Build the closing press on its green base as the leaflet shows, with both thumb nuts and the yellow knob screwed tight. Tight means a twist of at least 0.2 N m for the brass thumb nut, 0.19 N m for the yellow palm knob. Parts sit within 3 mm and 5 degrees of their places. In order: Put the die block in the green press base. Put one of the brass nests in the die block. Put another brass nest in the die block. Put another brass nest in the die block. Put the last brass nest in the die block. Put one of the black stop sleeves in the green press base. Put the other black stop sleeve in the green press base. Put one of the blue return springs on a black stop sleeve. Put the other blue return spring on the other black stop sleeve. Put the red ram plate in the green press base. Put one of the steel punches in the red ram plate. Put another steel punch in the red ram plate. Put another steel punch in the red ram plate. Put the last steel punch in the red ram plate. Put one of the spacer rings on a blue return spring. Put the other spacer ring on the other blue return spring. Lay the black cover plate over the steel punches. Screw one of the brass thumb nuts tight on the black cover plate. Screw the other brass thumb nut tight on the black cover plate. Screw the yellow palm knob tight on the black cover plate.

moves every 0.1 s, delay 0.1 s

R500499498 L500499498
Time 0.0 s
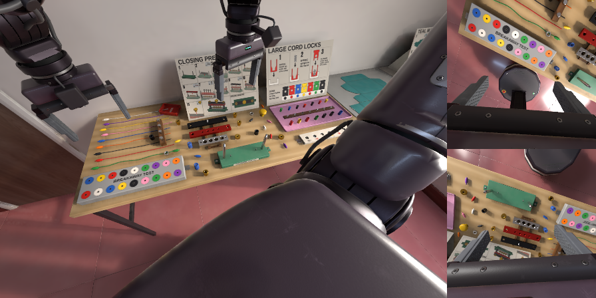C554 R512566347500600500422500438110e575493304 L428571317500600500578500562110e420501241 E462554

R500497498 L500497498
R500490498e497491502 L500491498e501493502
R500482498e497482502 L500483498e500484502
R500476498e497477501 L500476498e502479502
R500474498e496477500 L500474498e504479503
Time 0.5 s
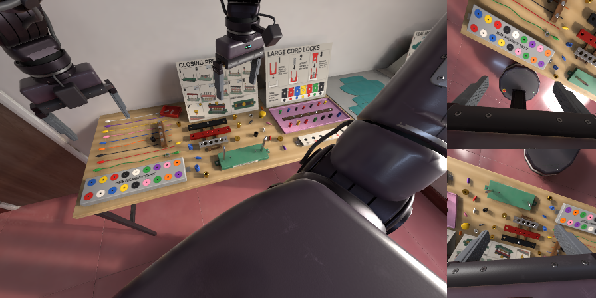C554 R512565347500600500422500438110e575494303 L428571317500600500578500562110e421502241 E462554

R500475499e496478500 L500476498e503480503
R500478499e497479501 L500479498e502481502
R500481498e498480502 L500481498e501481502
R500480498e498480502 L500480498e501481502
R500482498e498481503 L500482498e500482503
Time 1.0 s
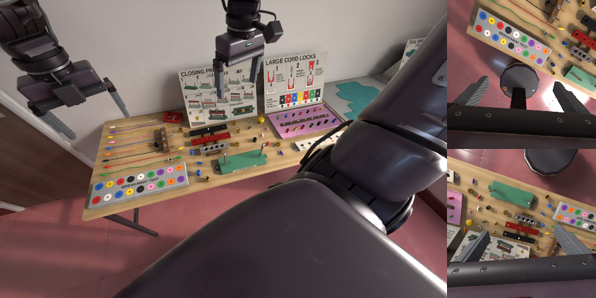C554 R512564347500600500422500438110e575493303 L428569317500600500578500562110e421501241 E462554

R500488498e499485505 L500488498e498486503
hold
hold
hold
hold
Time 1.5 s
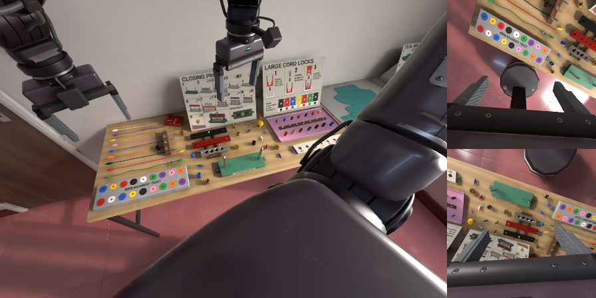C554 R512566347500600500422500438110e576494304 L428571317500600500578500562110e420501241 E462554

hold
B501498497
B506491488
B513480475
B520469461
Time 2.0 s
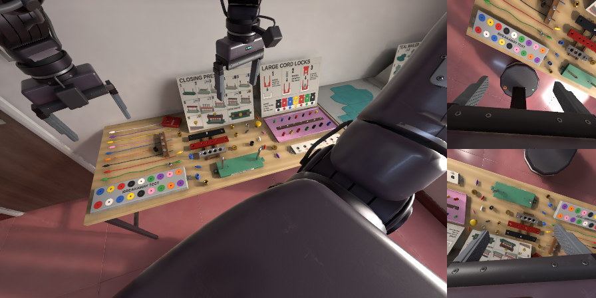C554 R513565348500600500422500438110e575494305 L428571317500600500578500562110e421501242 E462554

B526460450
B529453441
R503500501 B531449436
B532448434
B531449435
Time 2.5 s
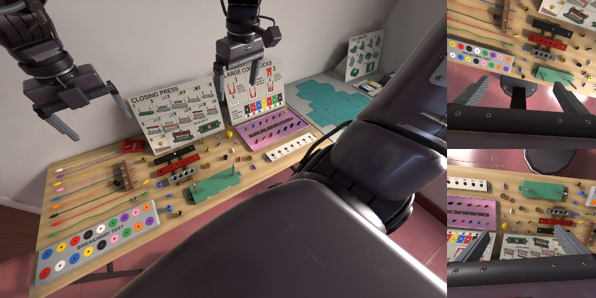C554 R513566347500600499422500438110e573493301 L428571316500600499578500562110e420501235 E462554

B529452439
B525458447
B521467458
B515477470
B508488484
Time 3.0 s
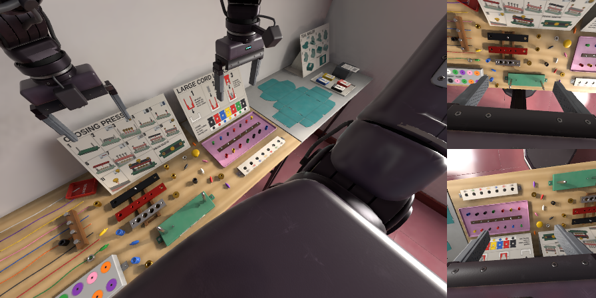C555 R512566346499600499422499438110e573493301 L428571316500600499578501562110e418501236 E462554

hold
hold
hold
hold
hold
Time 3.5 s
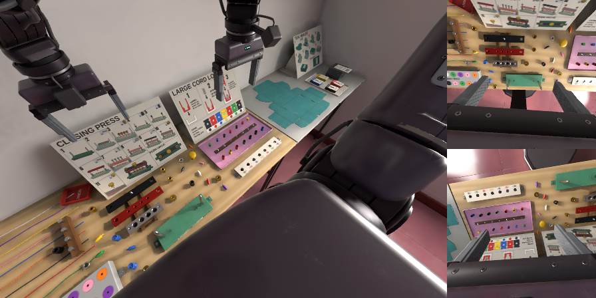C554 R512565347500600500422500438110e576493305 L428571317500600500578500562110e421501242 E462554

hold
hold
hold
hold
hold
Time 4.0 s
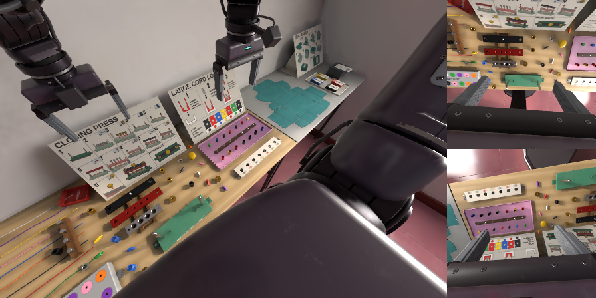C554 R512566347500600500422500438110e575493303 L428571316500600500578500562110e420501241 E462554

E508501
E532502
E565504
E594506
E610507
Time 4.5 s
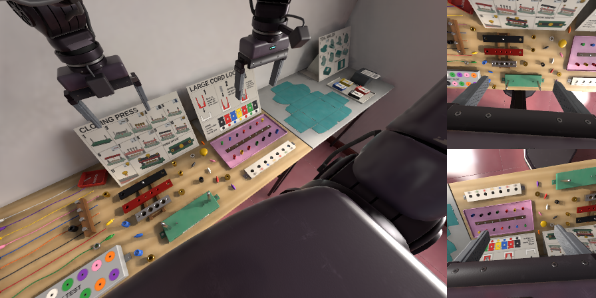C555 R526566345500600500415500447110e583493295 L438571325500600500585500553110e422501251 E468554

E606507
E583506
E550504
hold
hold
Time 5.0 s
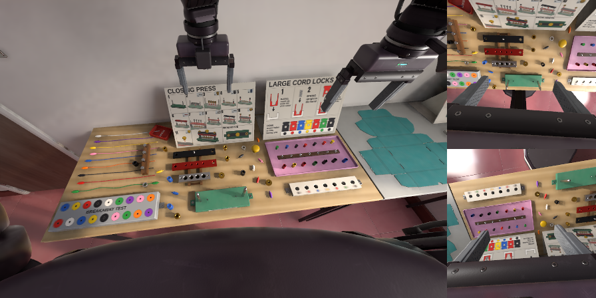C557 R579565320500600500400500496110e605493248 L493570345500600500600500504110e443500288 E497556

hold
hold
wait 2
L497508496500504500460e497500500
L494519494500509500460e490502501
L490531491500516500460
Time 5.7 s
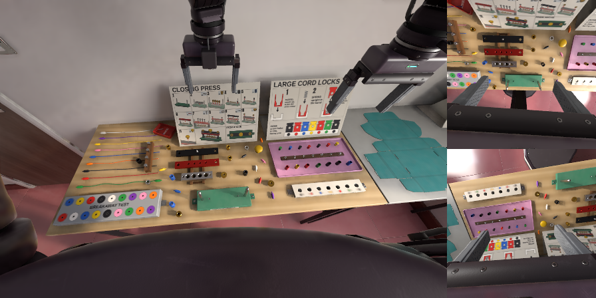C557 R580565318500600500400500497110e605493246 L494572344500600500600500500110e443500289 E498556

L486542488500521500500
L484550486500525499500
L484554485500527499460
L484555484500528500465e483517508
L485555484501528500500e487516507
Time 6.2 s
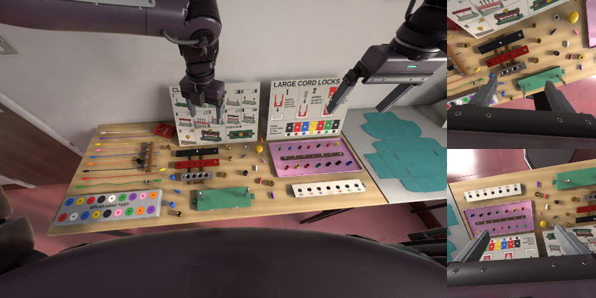C557 R580565319500600500400500497110e605493246 L489593339500600500594500465080e430508293 E498556

L485554484501527500500e490518508
L484554484500527500500e492519509
L484555485500528499500e492525511
L484555485500528499500e487534512
L484554485500527500500e485542512
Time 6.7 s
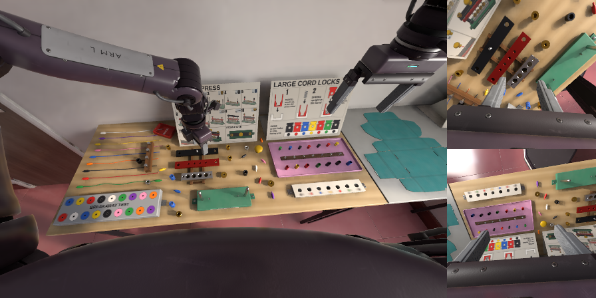C557 R581565319500600500400500497110e605493246 L480627331500600500559500419052e424518297 E498556

L484552486500526500500e489540510
L486545487500523500500e489535506
L489538489501519500500e491534504
L492527492501514500500e490528501
L495517494500509499500e491522499
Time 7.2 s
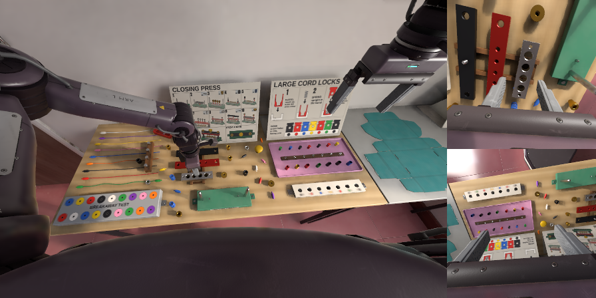C557 R581565318500600500400500497110e605493246 L472653324500600500517500401052e418538302 E498556

L497508497500504500500e497512500
hold
hold
hold
hold
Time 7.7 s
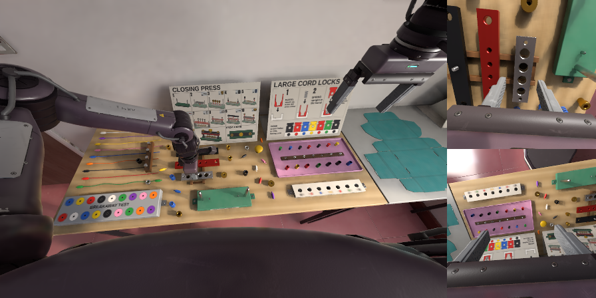C557 R581565318500600500400500497110e605493246 L471658323500600500508500400052e416544301 E498556

hold
L499499498
L499498498
hold
hold
hold
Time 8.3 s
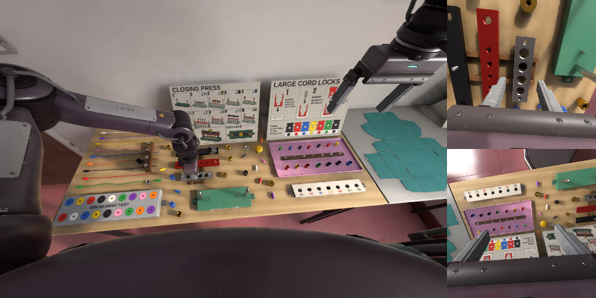C557 R581565318500600500400500497110e605493246 L471658322500600500508500400052e415544301 E498556

L500507499e500511501
L501515498e499519501
Re498501504 L501522498e502521501
L501524499
L500519499
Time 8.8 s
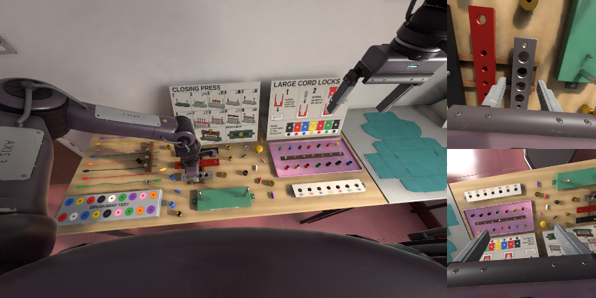C557 R581565319500600500400500497110e605493246 L472665322500600500509500400052e415550302 E498556

L500513499
L500506499501500499500
hold
hold
L499500499500500500460
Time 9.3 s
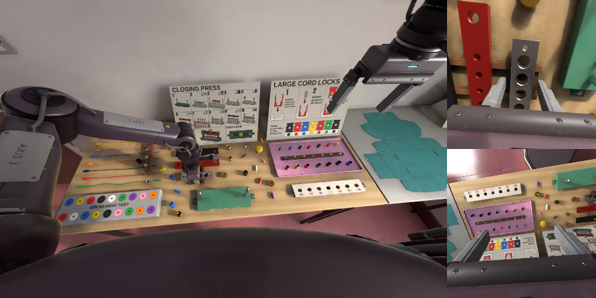C557 R581565318500600500400500497110e605493246 L472670322500600500508500400052e417555302 E498556

L499500499500500500460
L500499499500500500460
L500499499500500500460
L500499499500500500464
hold
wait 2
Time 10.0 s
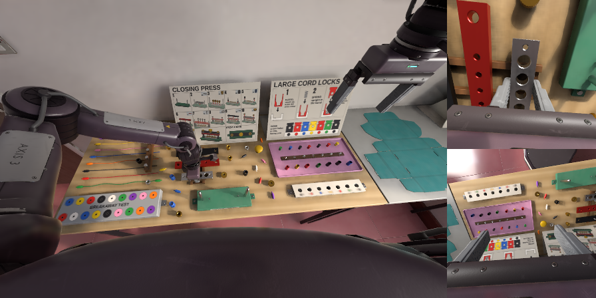C557 R581565318500600500400500497110e605493246 L472670322500600500508500400036e417555302 E498556

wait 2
L499488499
L500475499
L504465500
L511462498e504480501
L527467496e516485506
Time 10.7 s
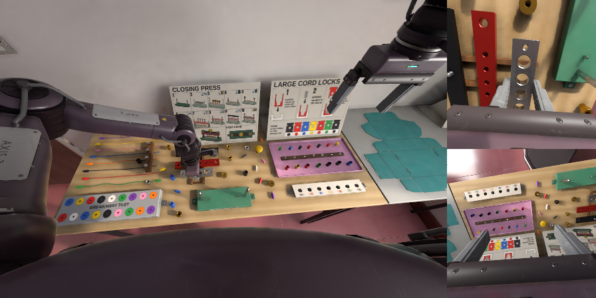C557 R581565318500600500400500497110e606493246 L473660322500600500509500400036e415550301 E498556

L542474495e529491511
L548480495e536495512
L546482496e536496510
L534486495e527497506
L522489497e519497504
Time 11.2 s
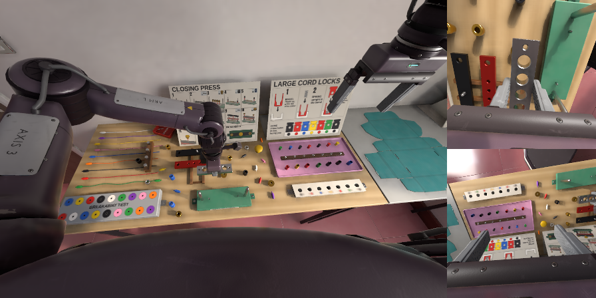C557 R581565318500600500400500497110e605493246 L493648320500600500509500400036e429544306 E498556

L508495498
L502497499
hold
hold
L501502490
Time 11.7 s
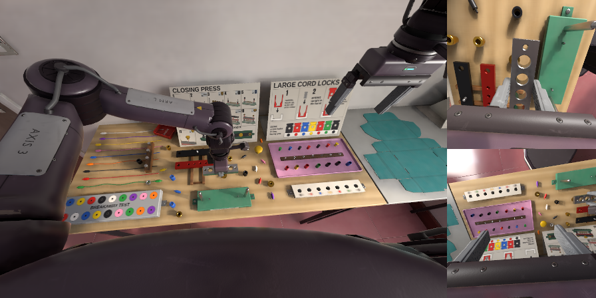C557 R580566318500600500400500497110e606493246 L499647319500600500509500400036e434545307 E498556

L502508478
L504514465
L506518457
L505522459
L504523468e510516501
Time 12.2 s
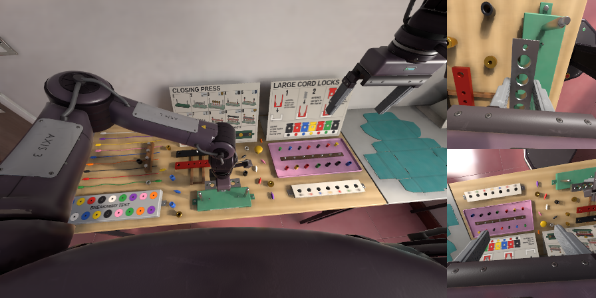C557 R581566318500600500400500497110e606493246 L502655304500600500508500400036e436551308 E498556

L502521481e510514500
L500516492e504510500
L499508498
L499501498
hold
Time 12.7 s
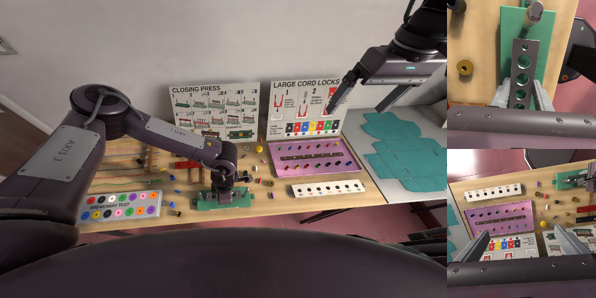C557 R580566319500600500400500497110e605493246 L503664297500600500508500400036e440557307 E498556

hold
hold
L499499500
L499501500
L499502499
L499502498
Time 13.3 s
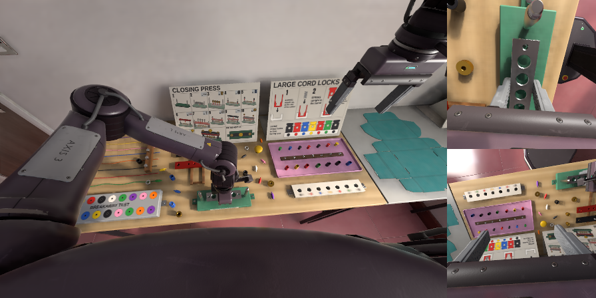C557 R580566318500600500400500497110e605493246 L503665297500600500508500400036e440558308 E498556

L499503499
L499503499
L500502499
L500502499
L499502499
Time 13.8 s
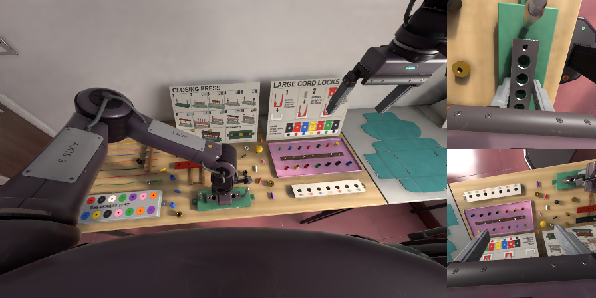C557 R580566318500600500400500497110e605493246 L503667297500600500508500400036e440559307 E498556

L499501499
hold
hold
L500500499500501500514
L500500499500501500512
hold
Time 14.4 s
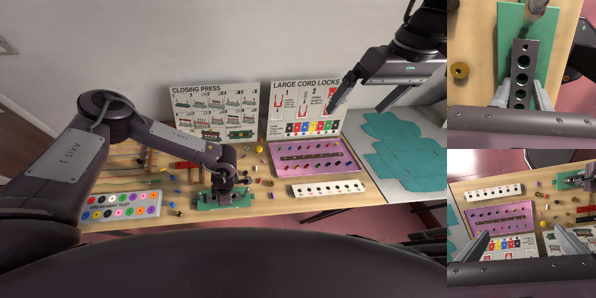C557 R581566319500600500400500497110e605493246 L503669297500600500508500400036e441560308 E498556

hold
hold
hold
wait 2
L498487499
L497476500
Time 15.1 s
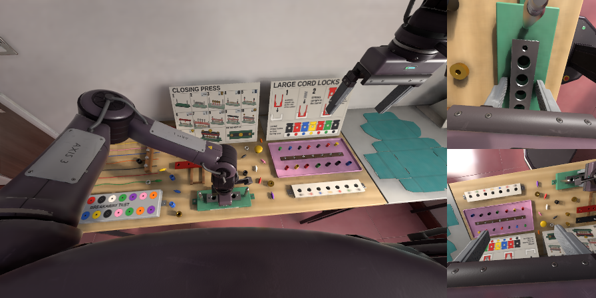C557 R580566319500600500400500497110e605493246 L503669297500600500508500400048e441560308 E498556

L493474505500499500500
L486479512500498500491
L473487522500497500500e473483497
L463496531500496500500
L457500537500496500500
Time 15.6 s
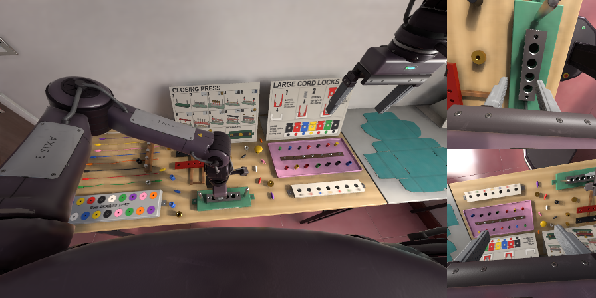C557 R580566319500600500400500497110e605493246 L496658303500600500510500401048e432552307 E498556

L455500539500496500500
L454500540500495500500
L455500539500495500500e475492490
L455500539501496500500
L454501540501496500500
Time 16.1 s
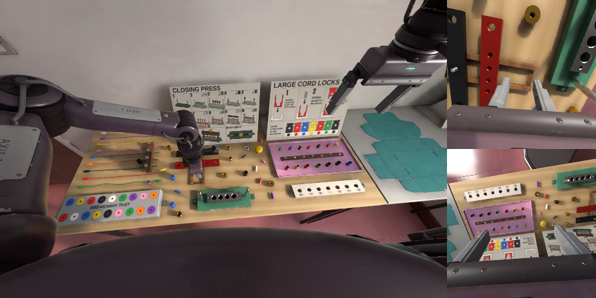C557 R581566318500600500400500497110e606493246 L475658322500600499518499402039e415548301 E498556

L454501539500495500500
L455500539500495500500
L455500539500495500500e501500500
L456500539501495500500e503502502
L459499538501496500500e504512503
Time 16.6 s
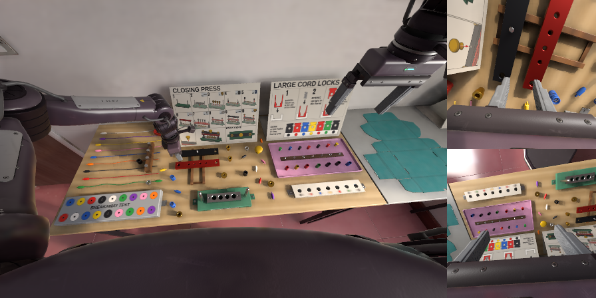C557 R581566318500600500400500497110e606493246 L448659346501600499527499404039e409548298 E498556

L462500532500496501500
L472501523
L482499515501498500500
L492499507
L497499501
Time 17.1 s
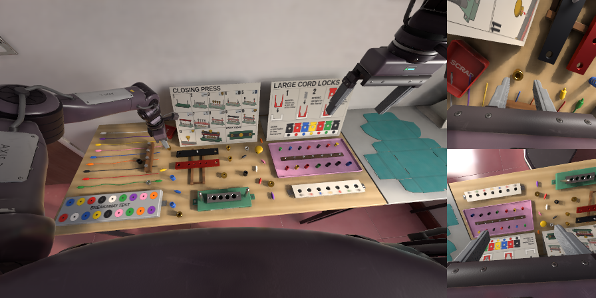C557 R581566318500600500400500497110e606493246 L431659362501600500533499406039e412552299 E498556

hold
hold
R500500499
hold
L501499499
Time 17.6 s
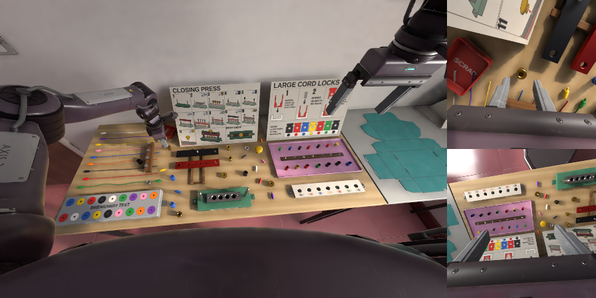C557 R581566318500600500400500497110e606493246 L430659363501600500534500406039e412552300 E498556

hold
hold
hold
L500511499
L500523499
L500526499
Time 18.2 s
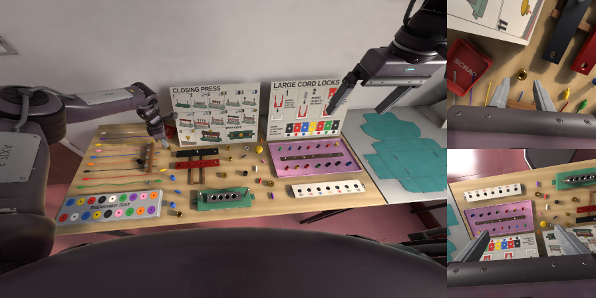C557 R581566318500600500400500497110e606493246 L430661364501600500534500406039e413554300 E498556

L500521500
L500511498
L500502498
hold
L500499499500500500461
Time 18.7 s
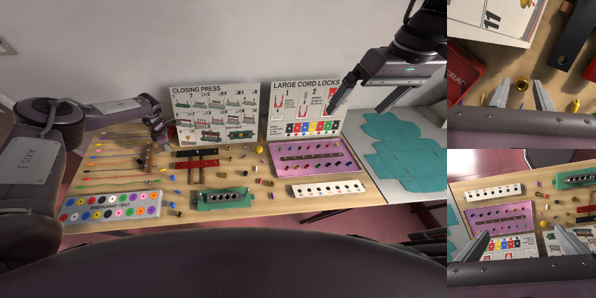C557 R581566318500600500400500497110e606493246 L430670363501600500534500406039e416560301 E498556

hold
hold
hold
hold
hold
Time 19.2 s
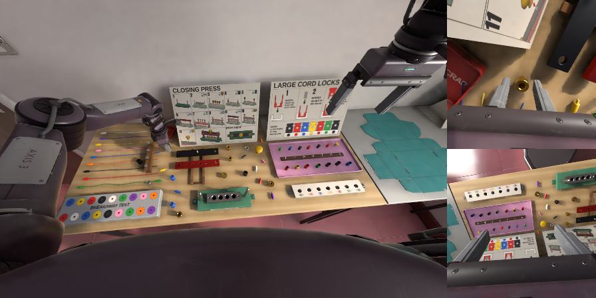C557 R581566318500600500400500497110e606493246 L430670364501600500534500406039e416560301 E498556

hold
hold
hold
hold
L500488498
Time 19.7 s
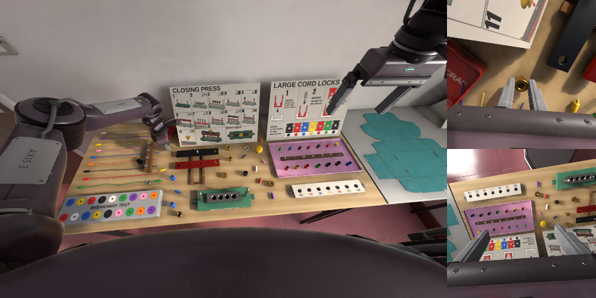C557 R581566318500600500400500497110e606493246 L430670364501600500534500406022e416560301 E498556

L500475498
L501465498
L504464494
L512473486500502500500
L523486476500503500500
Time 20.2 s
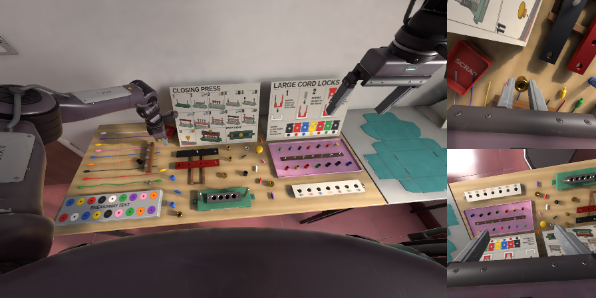C557 R581566318500600500400500497110e606493246 L432656362501600500533500406022e411552299 E498556

L533495467500503500500
L539498461500504500500
L542500458499505500500
L543500458499505500500
Re498499503 L543500458500505500500e508500505
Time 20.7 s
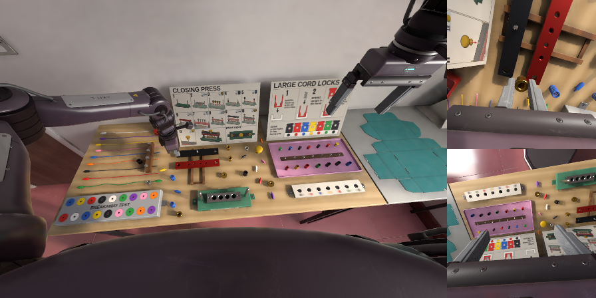C557 R581566318500600500400500497110e606493246 L451654343500600500526500403022e405549296 E498556

L543500459500504500500e511501507
L542500459500504500500e515503509
L542500458499505500500e518505511
L542500458499505499500e523505512
L542500458500505499500
